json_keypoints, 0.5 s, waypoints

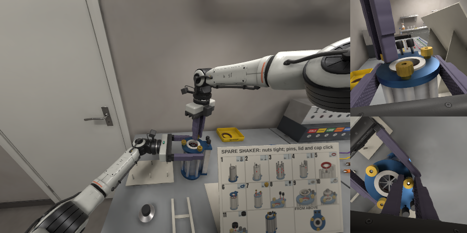R 589 -123 197, 0 1 -100, 61 -79 -1, 20. L 552 -122 164, -4 -100 0, -100 4 0, 100. Base. Camera 160 -4 537, 88 -4 -48, -4 -100 0
{"right": {"points": [589.1, -123.6, 317.2, 576.5, -106.8, 197.4, 600.8, -138.6, 197.1]}, "left": {"points": [556.9, -2.1, 164.4, 491.9, -119.6, 163.8, 612.3, -124.4, 164.0]}, "base": [0.0, 0.0, 0.000]}

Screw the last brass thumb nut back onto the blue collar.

{"right": {"points": [588.9, -122.6, 316.6, 567.7, -104.9, 196.7, 609.8, -140.3, 196.6]}, "left": {"points": [557.0, -2.1, 163.7, 497.1, -119.9, 163.3, 607.5, -124.2, 163.2]}, "base": [-0.1, 0.0, -0.001]}
